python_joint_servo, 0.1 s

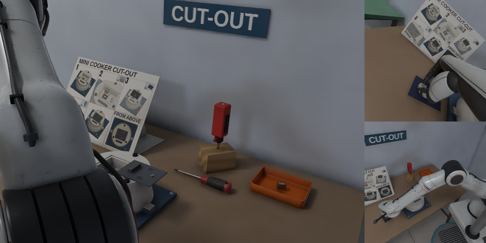R joints -78 51 83 -73 44 93, 313 684 31, 5 2 -100, 93 36 5, 0, tips 22 50 176, 23 79 178, 9 62 96, -14 57 85, -30 57 77. Torso joints 565. Base. Camera -40 -254 590, 64 66 -39, 73 -68 5
arm.servo_j([-1.369, 0.895, 1.453, -1.266, 0.771, 1.627])
arm.gripper.move(0.000)
arm.move_thumb(0.022, 0.050, 0.176)
arm.move_index(0.023, 0.079, 0.178)
arm.move_middle(0.009, 0.062, 0.096)
arm.move_ring(-0.014, 0.057, 0.085)
arm.move_little(-0.030, 0.057, 0.077)
torso.move(0.565)
base.move(0.000, 0.000, 0.000)

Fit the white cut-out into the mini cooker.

arm.servo_j([-1.368, 0.881, 1.458, -1.258, 0.775, 1.613])
arm.move_thumb(0.024, 0.065, 0.171)
arm.move_index(0.026, 0.064, 0.172)
arm.move_middle(0.009, 0.062, 0.093)
arm.move_ring(-0.014, 0.058, 0.082)
arm.move_little(-0.030, 0.057, 0.076)
